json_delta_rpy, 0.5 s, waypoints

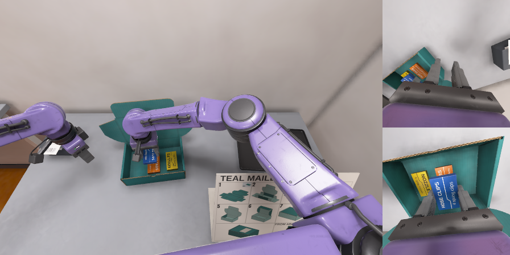R 488 107 108, 0 0 -100, 1 100 0, 53. L 463 317 197, 0 0 -100, 73 69 0, 30. Base. Head -9 53. Camera 123 -11 740, 60 -9 -80, -16 -99 0

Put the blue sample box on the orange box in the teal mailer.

{"right": {"position": {"x": -0.7, "y": 0.5, "z": -73.6}, "rotation": {"roll": 0.0, "pitch": -0.1, "yaw": 0.0}, "grip": 0.46}, "left": {"position": {"x": -0.1, "y": 0.0, "z": 0.0}}, "base": {"forward": 0.1, "left": 0.0, "turn_left": 0.0}}
